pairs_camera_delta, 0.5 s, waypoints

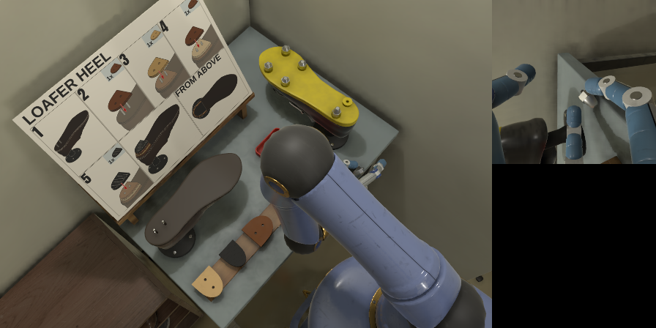R 267 19 1041, 62 -48 62, -53 32 78, 51, tips 0 -54 147, 19 11 147, -21 13 147. Base. Camera 1008, -5 -40 -92

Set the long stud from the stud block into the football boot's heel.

position x=+1 y=-3 z=+13 rotation rx=+0.0 ry=-0.1 rz=-0.1 grip=-1 thumb thumb_x=+0 thumb_y=+0 thumb_z=+0 index index_x=+0 index_y=+0 index_z=+0 middle middle_x=+0 middle_y=+0 middle_z=+0 | base forward=+0 left=+0 turn_left=+0.0
